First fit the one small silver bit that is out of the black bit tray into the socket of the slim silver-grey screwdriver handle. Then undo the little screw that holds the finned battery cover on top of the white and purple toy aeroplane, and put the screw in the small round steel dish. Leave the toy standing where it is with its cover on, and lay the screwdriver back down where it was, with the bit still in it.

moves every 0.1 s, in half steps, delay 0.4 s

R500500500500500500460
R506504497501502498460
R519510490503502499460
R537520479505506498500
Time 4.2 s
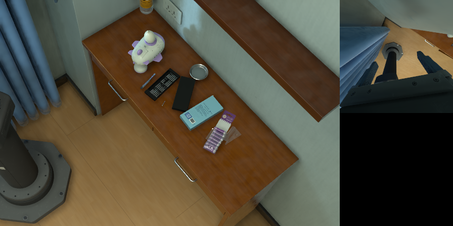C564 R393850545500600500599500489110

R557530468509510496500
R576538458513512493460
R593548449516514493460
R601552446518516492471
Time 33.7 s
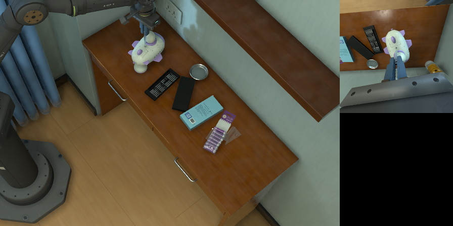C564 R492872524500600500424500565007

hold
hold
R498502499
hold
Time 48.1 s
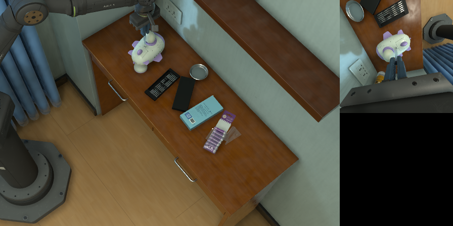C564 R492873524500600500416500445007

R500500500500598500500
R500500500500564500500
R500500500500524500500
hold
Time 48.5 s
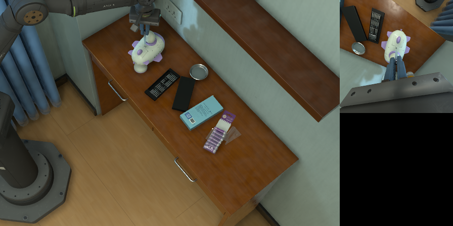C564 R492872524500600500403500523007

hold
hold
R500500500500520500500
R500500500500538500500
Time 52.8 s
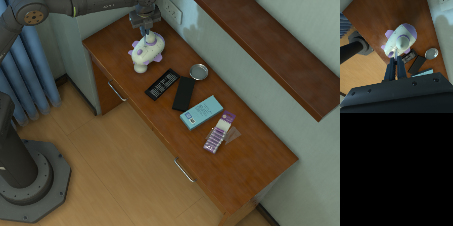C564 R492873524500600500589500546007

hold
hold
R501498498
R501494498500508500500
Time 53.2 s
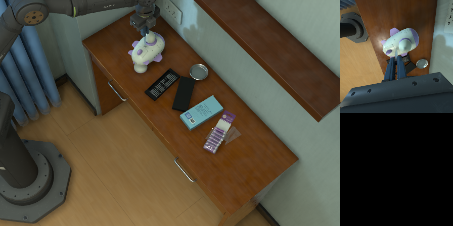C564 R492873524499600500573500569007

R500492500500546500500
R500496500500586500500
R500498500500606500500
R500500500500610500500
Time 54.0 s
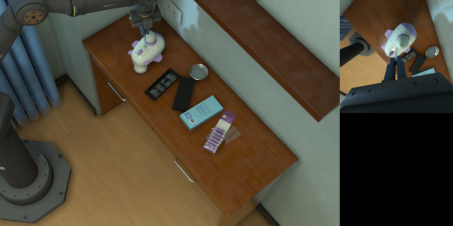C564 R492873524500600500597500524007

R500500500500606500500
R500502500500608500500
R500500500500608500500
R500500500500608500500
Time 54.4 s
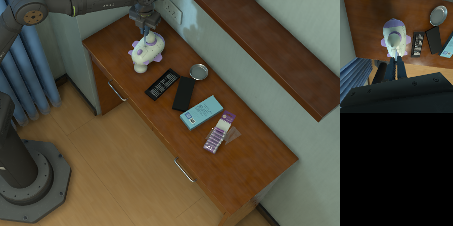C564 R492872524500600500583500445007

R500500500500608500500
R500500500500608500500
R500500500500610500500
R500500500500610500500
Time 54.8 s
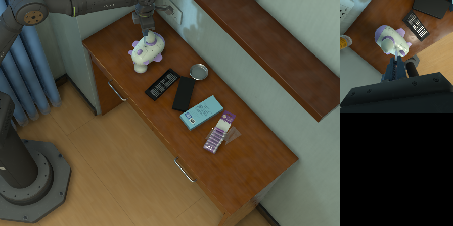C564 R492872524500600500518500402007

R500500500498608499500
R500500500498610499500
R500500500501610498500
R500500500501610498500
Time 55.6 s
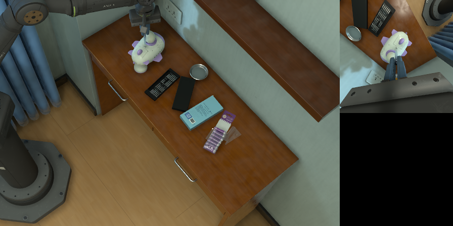C564 R492873524500600500401500486007

R500500500500562500500
R500500500500524500500
hold
hold
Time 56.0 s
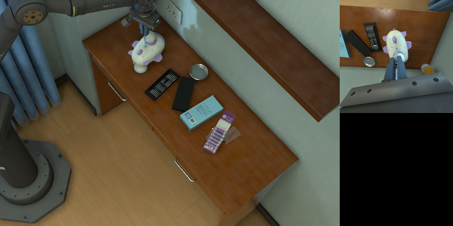C564 R492872524500600500423500563007

hold
R500500500500462500500
R500500500500422500500
R500500500500404500500
R500500500500404500500
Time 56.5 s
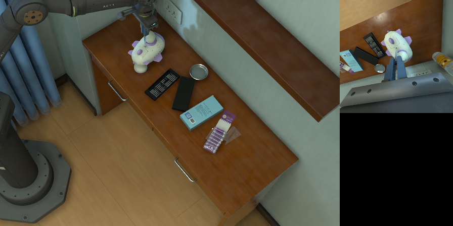C564 R492872524500600500443500582007

R500500500500406500500
R500500500500406500500
R500500500500404500500
R500500500500410500500
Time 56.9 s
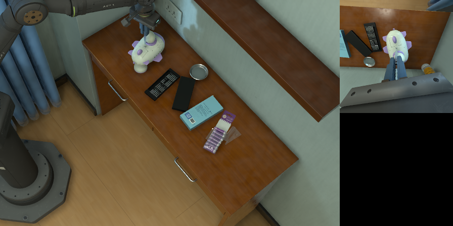C564 R492872524500600500412500548007

R500500500500444500500
R500500500500478500500
hold
hold
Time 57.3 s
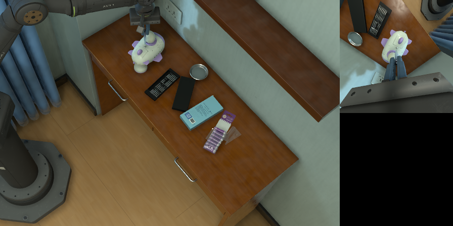C564 R492872524500600500402500480007

hold
R499500502
hold
hold
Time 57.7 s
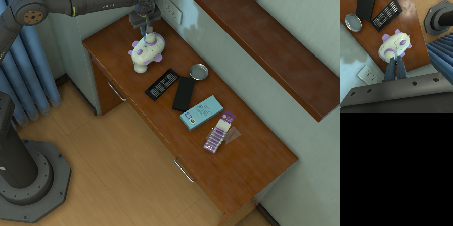C564 R492873524500600500410500456007

hold
R500502500
R500504500
R500506500
R500506500500498500500
R500504500500492500500
R500504500500480500500
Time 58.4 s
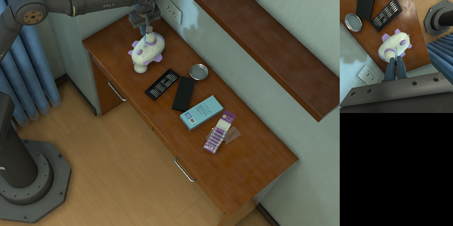C564 R492873524500600500410500456007

R500504500500446500500
R500504500500410500500
R500504500500396500500
R500504500499394502500
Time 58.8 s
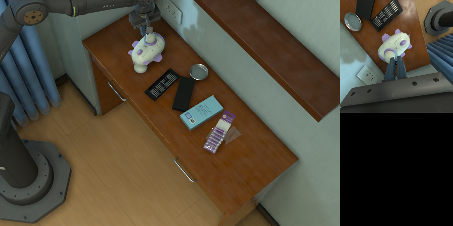C564 R492873524500600500411500453007

R500504500499394502500
R500504500500390500500
R500504500500390500500
R500504500500392500500
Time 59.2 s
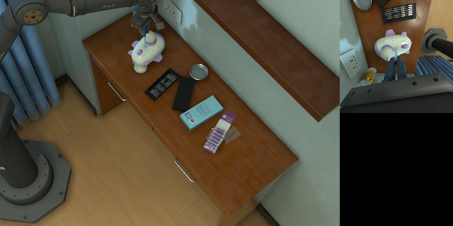C564 R492873524500600500450500413007

R500504500500390500500
R498504499500392500500
R500504500500394500500
R500504500500394500500
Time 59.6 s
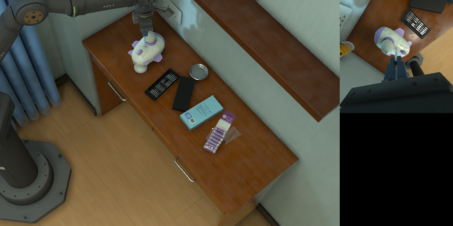C564 R492873524500600500527500404007

R500504500499390502500
R500504500500390500500
R500504500500392500500
R500504500500394500500
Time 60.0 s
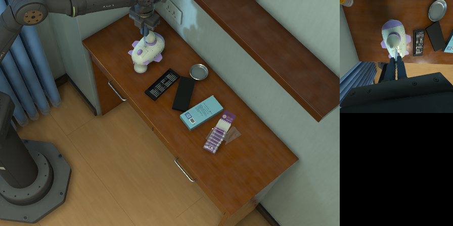C564 R492873524500600500588500452007

R500504500500394500500
R500504500500392500500
R500504500500392500500
R500504500501394498500
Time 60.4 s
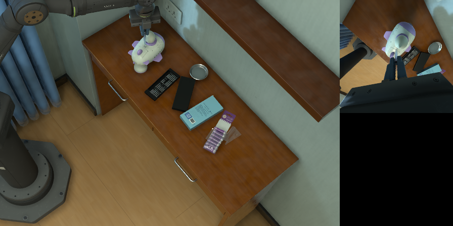C564 R492873524500600500595500531007

R500504500501392498500
R500504500500400500500
R502504501500436500500
hold
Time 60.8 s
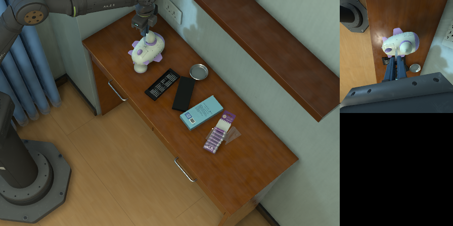C564 R492873524500600500545500589007

hold
hold
R500498500
R500494500501506498500
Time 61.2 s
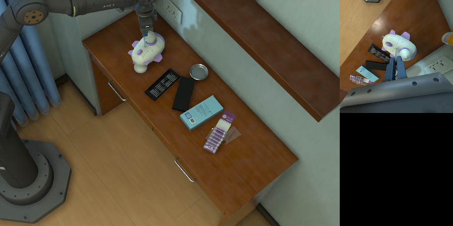C564 R492873524500600500479500598007

R500492500500544500500
R500496500500586500500
R500500500500606500500
R500500500500608500500
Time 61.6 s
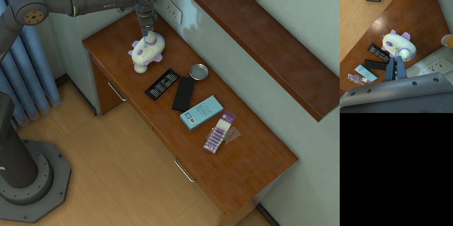C564 R492873524500600500478500598007

R500500500500608500500
R500498500500610500500
R500500500500608500500
R500500500500606500500
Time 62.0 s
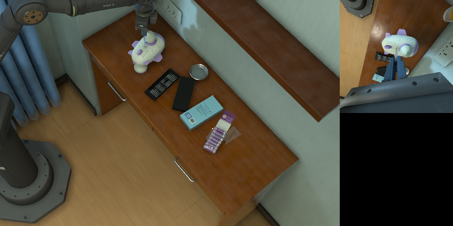C564 R492872524500600500530500595007

R500500500500610500500
R500500500500608500500
R500500500499608502500
R500500500499610502500
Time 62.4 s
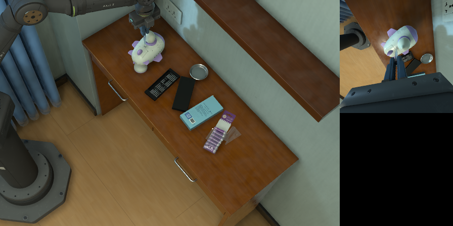C564 R492872524500600500589500545007

R500500500500610500500
R500500500500608500500
R500500500500608500500
R500500500500610500500
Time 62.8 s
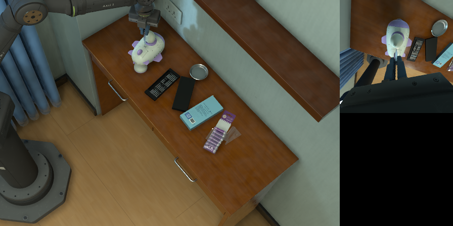C564 R492872524500600500594500466007

R500498500500608500500
R500500500500606500500
R500500500498608499500
R500500500498608499500
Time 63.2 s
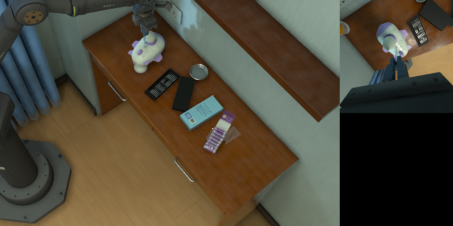C564 R492872524500600500540500408007

R500500500500608500500
R500500500500608500500
R500500500500610500500
R500500500500600500500
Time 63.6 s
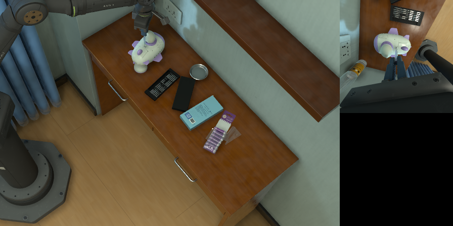C564 R492872524500600500460500408007

R500500500501562498500
hold
R500500500500504500500
hold
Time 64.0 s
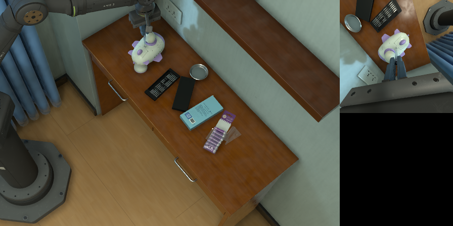C564 R492872524500600500406500466007

hold
R500502500
R500506500
R500506500
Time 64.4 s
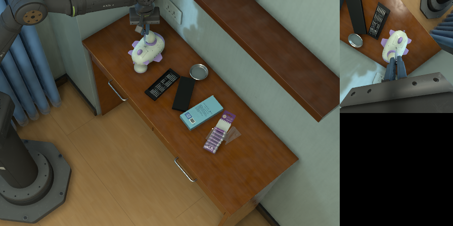C564 R492872524500600500400500493007

R500506500
R500504500500492500500
R500504500500478500500
R500504500500446500500
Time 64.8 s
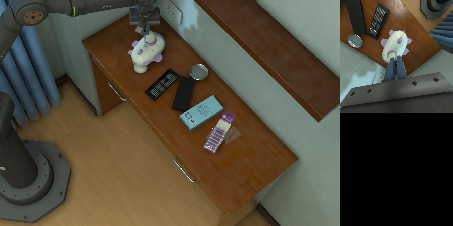C564 R492873524500600500400500493007

R500504500500412500500
R500504500500396500500
R500504500500390500500
R500504500500392500500
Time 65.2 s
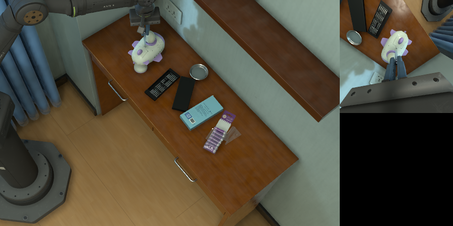C564 R492873524500600500402500481007

R500504500500392500500
R500504500500392500500
R500504500500392500500
R500504500500390500500
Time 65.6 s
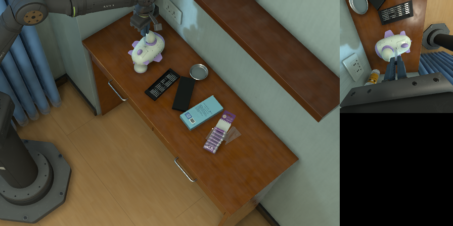C564 R492873524500600500442500419007

R500504500500392500500
R500504500500392500500
R500504500500392500500
R500504500500394500500
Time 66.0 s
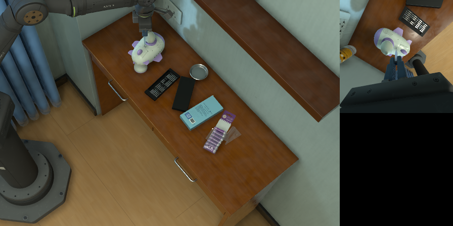C564 R492873524500600500518500402007

R500504500500390500500
R500504500500390500500
R500504500500390500500
R500504500500394500500
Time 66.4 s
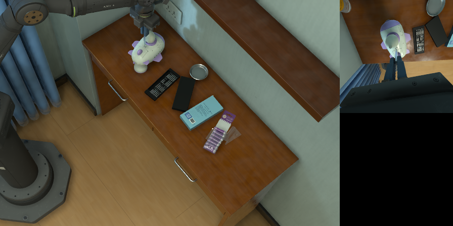C564 R492873524500600500583500444007

R500504500500392500500
R500504500500392500500
R500504500500392500500
R500504500500392500500
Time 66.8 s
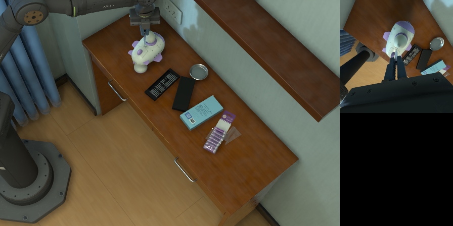C564 R492873524500600500598500521007

R500504500500390500500
R500504500500394500500
R500504500500400500500
R500504500500438500500
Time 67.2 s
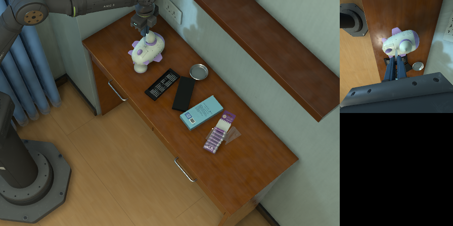C564 R492873524500600500553500585007

R500504500500476500500
hold
hold
R500498500
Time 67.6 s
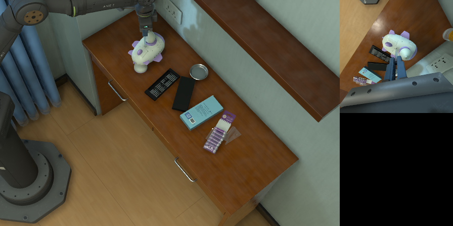C564 R492873524500600500483500598007

R500494500500508500500
R500492500500546500500
R500496500500586500500
R500500500500604500500
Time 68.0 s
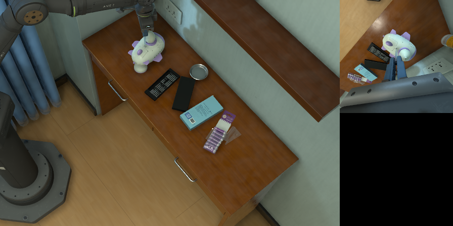C564 R492873524500600500478500597007

R500500500500606500500
R500500500500606500500
R500500500500608500500
R500500500500610500500
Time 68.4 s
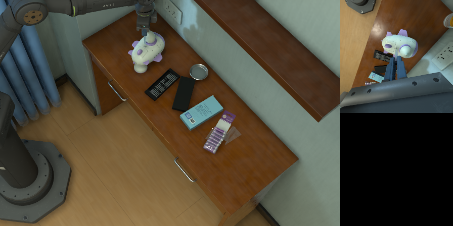C564 R492872524500600500521500598007

R500498500500610500500
R500500500500608500500
R500500500500608500500
R500500500500608500500
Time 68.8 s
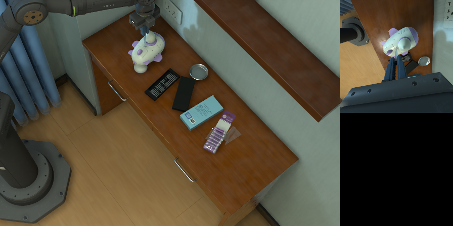C564 R492872524500600500585500553007

R500500500500608500500
R499500502499606502500
R499500502499608502500
R500500500500610500500
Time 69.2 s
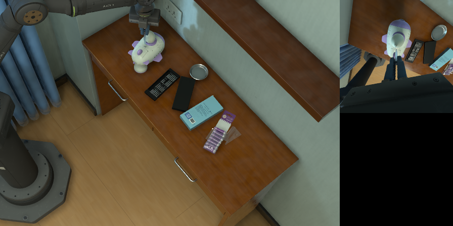C564 R492872524500600500597500474007

R501500498500608500500
R500500500500610500500
R500500500500608500500
R500498500498606499500
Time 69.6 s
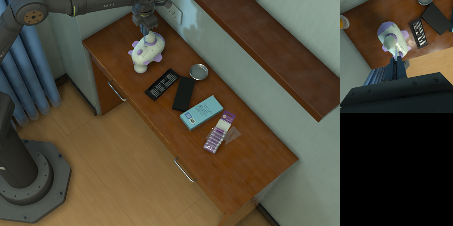C564 R492872524500600500549500413007

R500500500498610499500
R499500502500608500500
R500500500500610500500
R500500500500610500500
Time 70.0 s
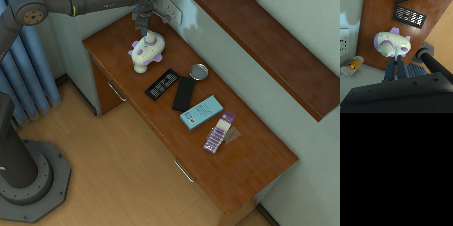C564 R492872524500600500470500405007

R500500500501600498500
R500500500501562498500
R500500500500524500500
hold
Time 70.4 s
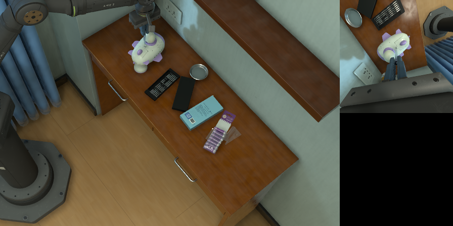C564 R492872524500600500410500457007

hold
hold
R500500500500518500500
R501500498500534500500
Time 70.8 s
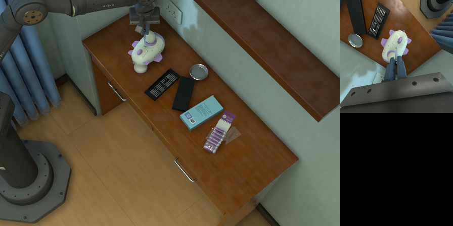C564 R492872524500600500400500494007

R501500498500526500500
hold
hold
hold
hold
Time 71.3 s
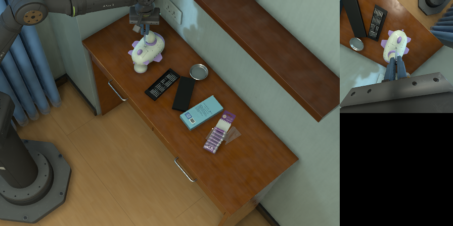C564 R492872524500600500400500506007

R500502500
R500506500
R500506500
R500506500
R500504500500494500500
R500504500500480500500
